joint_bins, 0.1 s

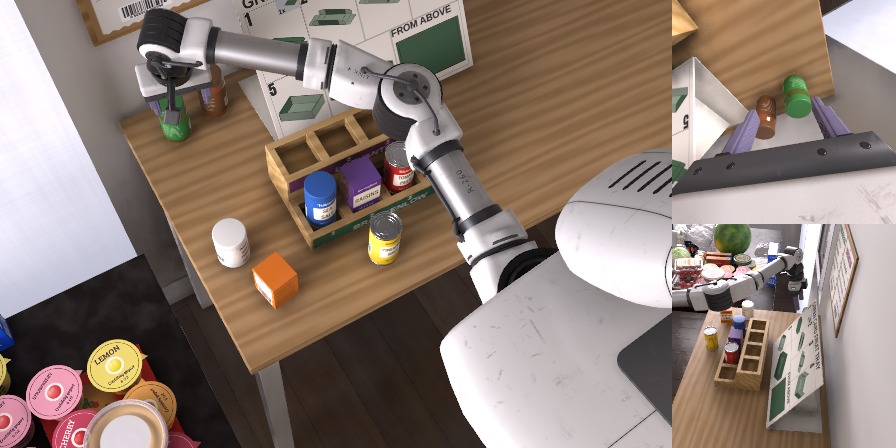R joints 14 101 -90 60 -93 90 -116, 910 172 959, 22 -7 -97, 30 95 0, 73. Torso joints 585. Base. Camera 71 437 2067, 39 -27 -88, -57 -82 0

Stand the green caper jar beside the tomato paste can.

125 127 127 122 127 125 115 169 128 128 128 128
